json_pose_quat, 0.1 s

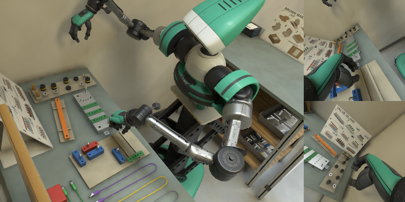R 448 -428 1123, 1 1 -100, 99 10 1, 30, tips 15 24 124, 24 69 125, 6 69 125, -10 40 66, -21 39 59. L 435 28 944, 1 -1 -100, -23 97 -1, 14, tips 15 -32 124, 24 -61 125, 6 -61 125, -10 -40 66, -21 -39 60. Base. Camera 800 638 1801, -46 -57 -68, -85 50 16
{"right": {"position": [0.448, -0.428, 1.123], "rotation": [0.000, -0.669, -0.743, -0.006], "gripper": 0.030, "thumb": [0.015, 0.024, 0.124], "index": [0.024, 0.069, 0.125], "middle": [0.006, 0.069, 0.125], "ring": [-0.010, 0.040, 0.066], "little": [-0.021, 0.039, 0.059]}, "left": {"position": [0.435, 0.028, 0.944], "rotation": [0.006, -0.114, 0.993, -0.004], "gripper": 0.014, "thumb": [0.015, -0.032, 0.124], "index": [0.024, -0.061, 0.125], "middle": [0.006, -0.061, 0.125], "ring": [-0.010, -0.040, 0.066], "little": [-0.021, -0.039, 0.060]}, "base": [0.000, 0.000, 0.000]}

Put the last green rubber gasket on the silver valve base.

{"right": {"position": [0.447, -0.428, 1.123], "ring": [-0.010, 0.041, 0.066], "little": [-0.022, 0.039, 0.059]}, "left": {"position": [0.420, 0.090, 0.936], "rotation": [0.003, -0.116, 0.993, 0.000], "ring": [-0.010, -0.041, 0.066], "little": [-0.022, -0.040, 0.059]}}
